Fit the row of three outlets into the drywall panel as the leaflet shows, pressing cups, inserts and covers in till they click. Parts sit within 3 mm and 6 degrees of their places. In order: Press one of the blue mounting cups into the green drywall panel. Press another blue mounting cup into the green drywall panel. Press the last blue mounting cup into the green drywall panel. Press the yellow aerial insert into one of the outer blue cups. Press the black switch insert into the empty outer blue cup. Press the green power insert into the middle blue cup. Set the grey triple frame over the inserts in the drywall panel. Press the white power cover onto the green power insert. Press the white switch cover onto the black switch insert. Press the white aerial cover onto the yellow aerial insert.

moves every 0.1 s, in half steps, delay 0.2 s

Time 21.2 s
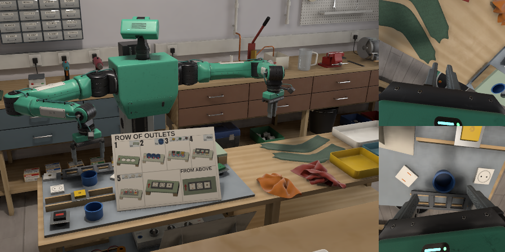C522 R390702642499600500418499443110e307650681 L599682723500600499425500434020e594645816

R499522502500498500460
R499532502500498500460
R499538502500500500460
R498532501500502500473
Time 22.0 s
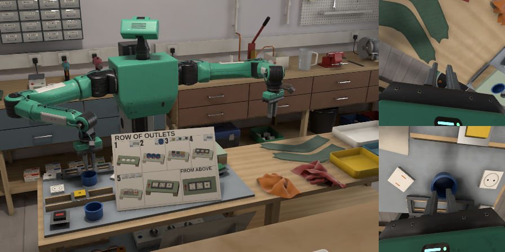C522 R390712642499600500418499443020e307652680 L599682723500600499425500434020e594645816

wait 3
R496496501
R494496500
hold
hold
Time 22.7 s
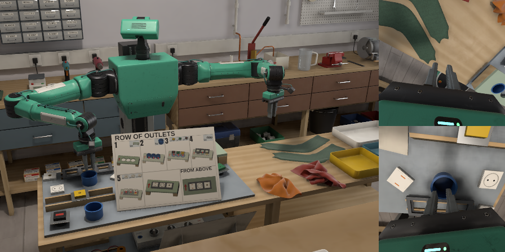C522 R390712642499600500418499443020e307652681 L599682723500600499425500434020e594645816

hold
R496516499499498498500
R494536498
R494546498
R496546499501500498500
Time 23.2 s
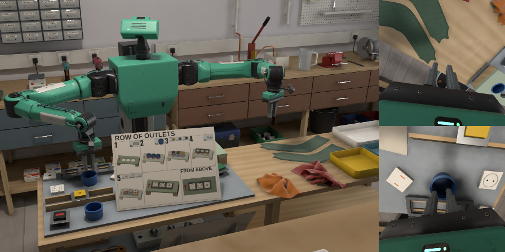C522 R389714642500600500418499443020e306653682 L599682723500600499425500434020e594645816

R498536501
R498524501
R499512502
hold
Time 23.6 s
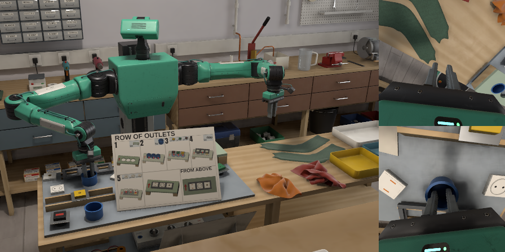C522 R388723641500600500418500443020e307654682 L599682723500600499425500434020e594645816

hold
hold
R499498502500500500521
hold
hold
